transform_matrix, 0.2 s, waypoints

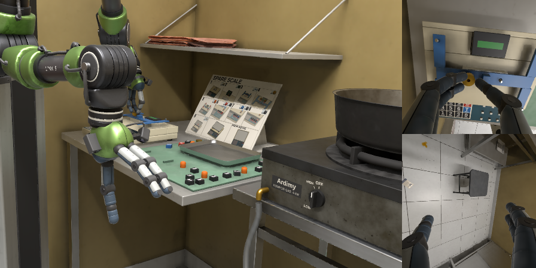R 335 -398 148, 48 -34 -81, 66 -47 59, 126, tips 0 -75 146, 12 74 147, -12 74 147. L 61 727 114, -1 2 -100, 72 -69 -2, 16, tips 0 20 147, 12 -11 145, -12 -15 147. Base. Camera 497 -1076 423, -8 97 -21, 99 9 5
right matrix: 0.576 0.662 0.479 0.335 0.817 -0.469 -0.336 -0.398 0.002 0.585 -0.811 0.148; gripper: 0.126; thumb: 0.000 -0.075 0.146; index: 0.012 0.074 0.147; middle: -0.012 0.074 0.147
left matrix: 0.690 0.724 -0.009 0.061 0.724 -0.689 0.021 0.727 0.009 -0.021 -1.000 0.114; gripper: 0.016; thumb: 0.000 0.020 0.147; index: 0.012 -0.011 0.145; middle: -0.012 -0.015 0.147
base: 0.000 0.000 0.000

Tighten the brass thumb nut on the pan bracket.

right matrix: 0.577 0.662 0.479 0.335 0.817 -0.468 -0.337 -0.397 0.001 0.585 -0.811 0.148
left matrix: 0.738 0.674 0.003 0.064 0.674 -0.738 0.004 0.726 0.005 -0.001 -1.000 0.118; gripper: 0.024; thumb: 0.000 0.019 0.146; index: 0.012 -0.027 0.149; middle: -0.012 -0.017 0.147
